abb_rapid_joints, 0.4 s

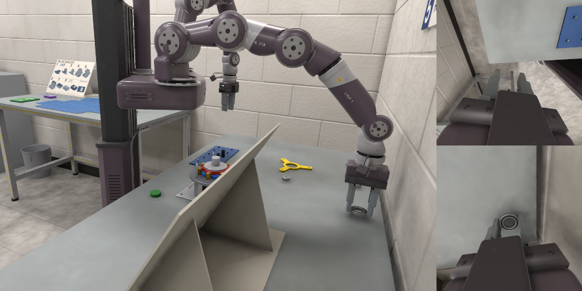R joints 24 78 11 47 0 44 -84, 545 -410 26, 1 -1 -100, 86 -50 1, 41. L joints 31 16 41 116 -1 8 -74, 288 324 145, -1 0 -100, -70 -72 1, 40. Torso joints 798. Base. Camera 79 -1060 409, 12 94 -31, 99 -11 4
T_ROB_R: MoveAbsJ [24.5,78.4,10.7,46.8,-0.4,43.5,-84.0], vmax, fine, tool0;
T_ROB_R: g_MoveTo 40.8;
T_ROB_L: MoveAbsJ [30.8,15.7,40.7,115.8,-1.1,8.1,-74.1], vmax, fine, tool0;
T_ROB_L: g_MoveTo 39.6;
Set_torso [797.6];
Set_base [0.0,0.0,0.0];

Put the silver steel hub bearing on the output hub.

T_ROB_R: MoveAbsJ [19.1,54.3,23.2,71.5,-0.6,30.4,-78.4], vmax, fine, tool0;
T_ROB_R: g_MoveTo 30.8;
T_ROB_L: MoveAbsJ [30.8,15.7,40.7,115.9,-1.2,8.1,-74.0], vmax, fine, tool0;
Set_base [-0.1,0.0,0.0];
